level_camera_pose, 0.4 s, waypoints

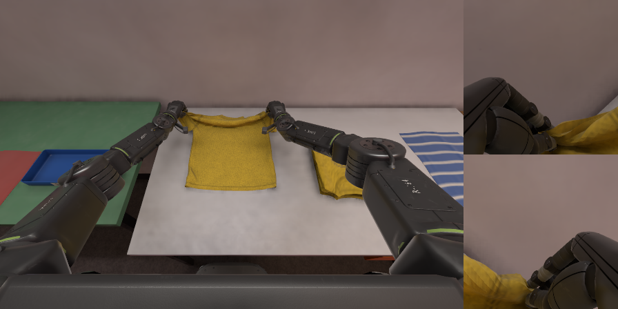R 166 553 625, -9 79 60, -10 -61 79, 0, tips 12 32 104, 19 43 106, 4 44 108, -11 39 103, -23 40 92. L -213 557 632, 10 80 60, -13 60 -79, 0, tips 13 -33 104, 19 -42 106, 3 -40 105, -10 -39 102, -23 -40 92. Base. Head 0 54. Camera 1452, 0 82 58, 100 0 0
R541638406491579560490439579000t500500500i500500500m500500500r500500500l500500500 L447639408510580560487560421000t500500500i500500500m500500500r500500500l500500500 B500500500 E500500

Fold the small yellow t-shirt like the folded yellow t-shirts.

R541644405492582557489442581000t509544469i495472483m501482489 L447645406510582556486557419000t507458469i494528483m502513492
